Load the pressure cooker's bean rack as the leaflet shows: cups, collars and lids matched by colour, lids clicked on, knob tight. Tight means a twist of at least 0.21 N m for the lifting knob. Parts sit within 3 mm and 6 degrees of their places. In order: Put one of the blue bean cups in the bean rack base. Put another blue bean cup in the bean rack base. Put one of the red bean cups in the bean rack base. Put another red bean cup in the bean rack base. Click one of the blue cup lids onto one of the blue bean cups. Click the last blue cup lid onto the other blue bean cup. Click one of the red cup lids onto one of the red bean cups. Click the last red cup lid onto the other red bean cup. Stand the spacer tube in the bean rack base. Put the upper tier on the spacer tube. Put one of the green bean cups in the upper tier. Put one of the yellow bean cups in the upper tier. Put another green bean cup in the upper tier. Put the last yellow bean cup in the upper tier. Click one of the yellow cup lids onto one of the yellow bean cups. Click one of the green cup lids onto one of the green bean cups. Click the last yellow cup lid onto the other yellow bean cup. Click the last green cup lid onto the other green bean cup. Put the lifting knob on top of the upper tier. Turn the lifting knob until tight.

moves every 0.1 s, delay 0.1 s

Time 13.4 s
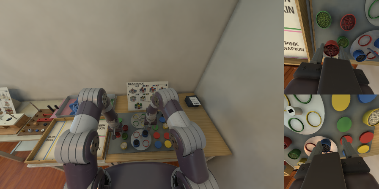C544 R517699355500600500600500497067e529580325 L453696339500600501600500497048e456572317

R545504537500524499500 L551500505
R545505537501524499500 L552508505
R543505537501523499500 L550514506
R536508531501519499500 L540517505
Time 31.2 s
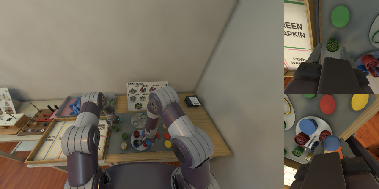C544 R512693323501600500580500440055e519568310 L443703358500600500600500497063e446585324

R449515496
R464518507
R481516515
R493510512
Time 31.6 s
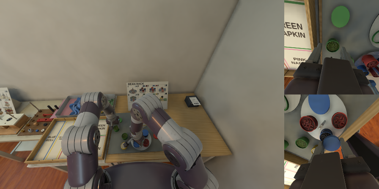C544 R492698322501600500580499440055e506574307 L443703359500600500600500497063e447585325

hold
hold
hold
hold
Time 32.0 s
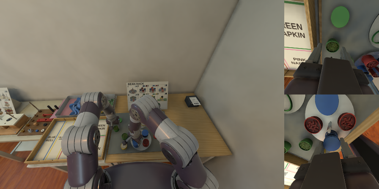C544 R490700325500600500580500440055e504577308 L443703358500600500600500497063e446585324

hold
hold
hold
R502499499
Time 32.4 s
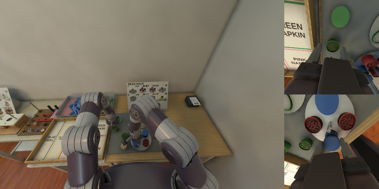C544 R490700325500600500580500440055e504577308 L443704358500600500600500497063e447585324

hold
hold
hold
R500504500
R501509500
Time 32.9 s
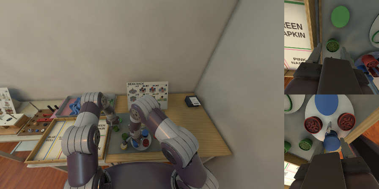C544 R490700325500600500580500440055e505577308 L443703358500600500600500497063e447585324

R501510499
R501509499
R501510499
R501511499
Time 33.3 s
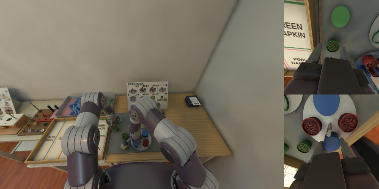C544 R490704326500600500580500440055e503580310 L443704358500600500600500497063e447585324

R500509499
R500507499
R500497499
R500486499
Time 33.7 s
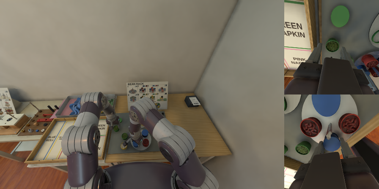C544 R490706326500600500580500440055e502582311 L443704359500600500600500497063e446585325

R500484500
R500491499
hold
hold
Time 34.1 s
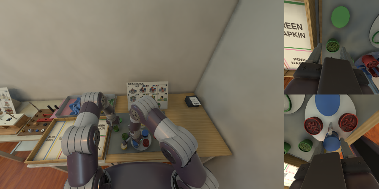C544 R490702326500600500580500440055e504578309 L443703358500600500600500497063e447585324

hold
R502503499
R502508499
R502509499
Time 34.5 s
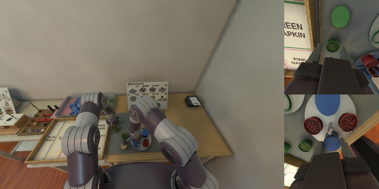C544 R490703326500600500580500440055e504579309 L443704358500600500600500497063e447585324

R502506499
R501503499
R501502499500500500515
R501500499500500500509
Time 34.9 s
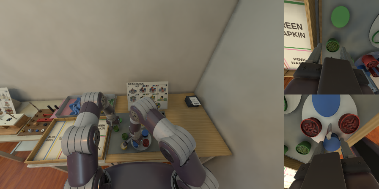C544 R490706326500600500580500440055e503582310 L443703358500600500600500497063e447585324

hold
hold
R501497499
R500486498
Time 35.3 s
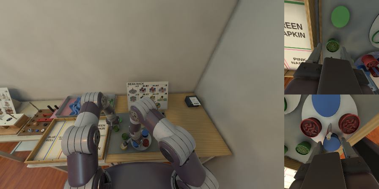C544 R490706326500600500580500440064e503582311 L443703358500600500600500497063e447585324

R504476497500498500503
R523478490500488500500
R546488484500477500500
R559495489500471500500
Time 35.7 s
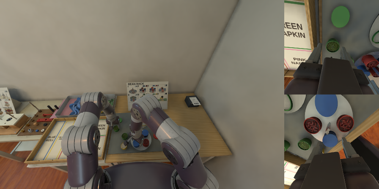C544 R494699324500600500584500446067e507575308 L443704358500600500600500497063e447585324

R563499499500470500500e541495514
R561503509499470499500e546503516 Le499498504
R558506517499470499500e549508515 Le500498506
R555506525500470500500e549509513 Le500499504
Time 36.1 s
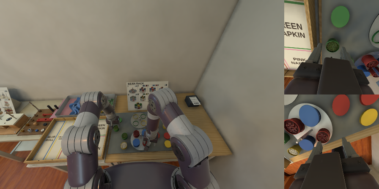C544 R519698323500600501599500487067e523571314 L443703358500600500600500497063e446584325

R553506529500470500500e548510512 Le500501502
R552506530500470500500e544511512 Le500500502
R550508528500471499500
R542510523501476499500
